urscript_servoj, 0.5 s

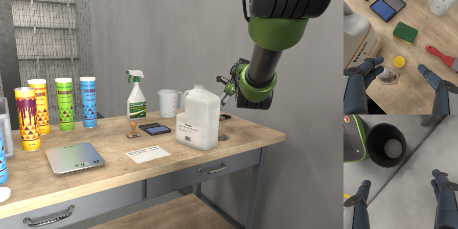R joints 0 40 34 0 -114 0, 600 -220 797, 0 0 -100, 100 0 0, 126, tips 0 -75 146, 12 74 147, -12 74 147. L joints 3 44 58 -18 -56 162, 800 352 1012, 7 50 -87, 99 -14 0, 72, tips 0 46 146, 12 -44 147, -12 -44 147. Torso joints 674. Camera -436 300 1318, 94 21 -27, 22 -97 3
servoj([-0.0005, 0.6949, 0.5965, 0.0003, -1.9882, 0.0007]) # right
rq_move(0) # right
set_thumb([0.000, -0.075, 0.146]) # right
set_index([0.012, 0.074, 0.147]) # right
set_middle([-0.012, 0.074, 0.147]) # right
servoj([0.0477, 0.7709, 1.0081, -0.3140, -0.9854, 2.8256]) # left
rq_move(109) # left
set_thumb([0.000, 0.046, 0.146]) # left
set_index([0.012, -0.044, 0.147]) # left
set_middle([-0.012, -0.044, 0.147]) # left
set_torso([0.674])

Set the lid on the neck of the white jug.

servoj([-0.0008, 0.6825, 0.6353, 0.0004, -2.0145, 0.0009]) # right
servoj([0.0477, 0.7721, 1.0210, -0.3108, -0.9991, 2.8205]) # left
rq_move(108) # left
set_torso([0.621])
